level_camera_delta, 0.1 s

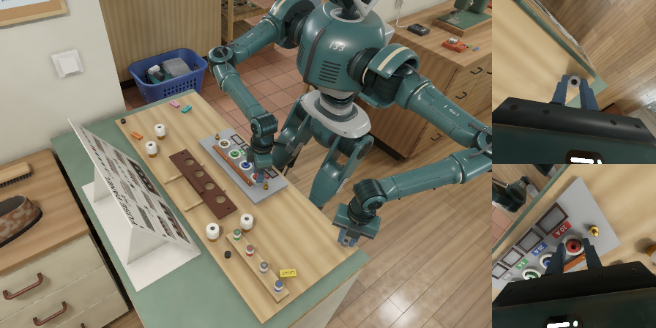R 82 823 735, 0 100 0, 17 0 -98, 33. L 331 839 512, 0 100 0, 92 0 -39, 23. Base. Camera 873, 4 73 69, 100 -5 0

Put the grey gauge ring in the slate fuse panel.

R499500502500500500501 L500498500500500500486 B500500500
